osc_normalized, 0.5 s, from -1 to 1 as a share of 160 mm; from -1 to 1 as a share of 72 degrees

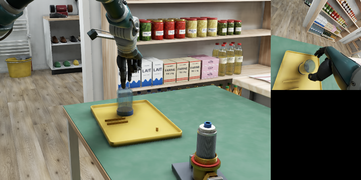R 503 -195 123, 0 0 -100, 70 71 0, 70, tips 15 4 124, 24 90 126, 6 89 125, -10 40 66, -21 40 59. Base. Camera -122 -1050 411, 59 75 -29, 79 -62 0

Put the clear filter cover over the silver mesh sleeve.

[-0.012, 0.015, -0.158, 0.000, 0.000, 0.000, -0.47, 0.000, 0.000, 0.000, 0.000, 0.000, 0.000, 0.000, 0.000, 0.000, 0.000, 0.000, 0.000, 0.000, 0.000, 0.000, 0.000, 0.000, 0.000]
